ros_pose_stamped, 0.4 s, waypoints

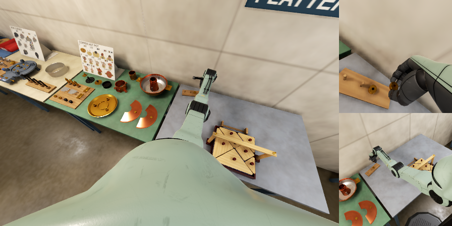R 833 -296 916, 0 0 -100, 95 -32 0, 19, tips 19 37 148, 31 75 150, 8 74 150, -13 51 68. Base. Camera 99 -1 1645, 53 -1 -84, -1 -100 0
pose: {position: {x: 0.8326, y: -0.2956, z: 0.9163}, orientation: {x: -0.811, y: -0.585, z: 0.001, w: 0.001}}
gripper: {position: 0.0188}
thumb: {thumb_x: 0.0189, thumb_y: 0.0368, thumb_z: 0.1484}
index: {index_x: 0.0308, index_y: 0.0750, index_z: 0.1499}
middle: {middle_x: 0.0084, middle_y: 0.0743, middle_z: 0.1496}
ring: {ring_x: -0.0134, ring_y: 0.0505, ring_z: 0.0678}
base: {forward: 0.0000, left: 0.0000, turn_left: 0.000}

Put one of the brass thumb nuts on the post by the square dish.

pose: {position: {x: 0.8328, y: -0.2949, z: 0.9510}, orientation: {x: -0.811, y: -0.585, z: 0.001, w: 0.001}}
gripper: {position: 0.0037}
thumb: {thumb_x: 0.0205, thumb_y: 0.0517, thumb_z: 0.1446}
index: {index_x: 0.0291, index_y: 0.0662, index_z: 0.1470}
middle: {middle_x: 0.0077, middle_y: 0.0677, middle_z: 0.1470}
ring: {ring_x: -0.0134, ring_y: 0.0506, ring_z: 0.0676}
base: {forward: 0.0000, left: 0.0000, turn_left: 0.001}
